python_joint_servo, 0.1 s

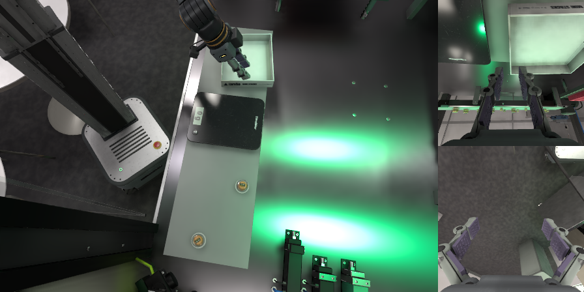R joints -18 83 89 84 -72 -1, 393 -548 174, 0 0 -100, 0 100 0, 106. L joints -18 44 109 14 -75 71, 416 459 94, 29 39 -87, -79 61 1, 28. Torso joints 869. Camera 755 146 717, -29 17 -94, 59 81 -3
right.servo_j([-0.320, 1.453, 1.554, 1.459, -1.250, -0.017])
right.gripper.move(0.106)
left.servo_j([-0.321, 0.775, 1.906, 0.245, -1.306, 1.234])
left.gripper.move(0.028)
torso.move(0.869)

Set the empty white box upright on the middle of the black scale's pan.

right.servo_j([-0.319, 1.452, 1.553, 1.458, -1.251, -0.018])
left.servo_j([-0.317, 0.767, 1.897, 0.241, -1.301, 1.226])
